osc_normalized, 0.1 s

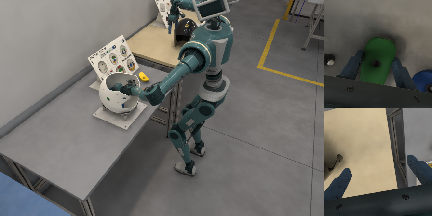R 422 -338 317, 0 0 -100, 0 100 0, 110. L 543 366 110, 86 -1 -51, -51 0 -86, 57. Base. Camera -282 1358 1151, 30 -67 -68, -89 -44 4

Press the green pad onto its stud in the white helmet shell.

[0.000, 0.000, 0.000, 0.000, 0.000, 0.000, -1.00, 0.013, -0.002, -0.005, 0.000, 0.000, 0.000, 0.15, 0.000, 0.000, 0.000]
